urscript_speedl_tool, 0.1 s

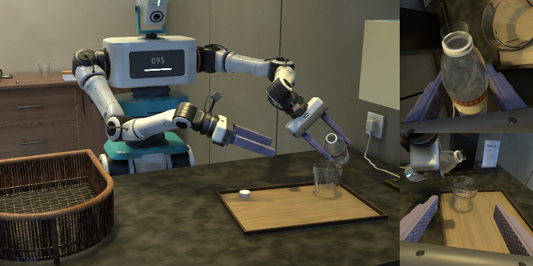R 198 414 1356, 94 35 -6, -6 0 -100, 96. L 422 448 1434, 71 70 -9, -70 70 -16, 63. Camera 565, 0 26 96, 100 0 0

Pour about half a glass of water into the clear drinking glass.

speedl(in_tool([0.000, 0.000, 0.000, 0.00, 0.00, 0.00]), a=5) # right
rq_move(63) # right
speedl(in_tool([-0.015, 0.014, 0.019, 0.17, -0.27, 0.32]), a=5) # left
rq_move(148) # left
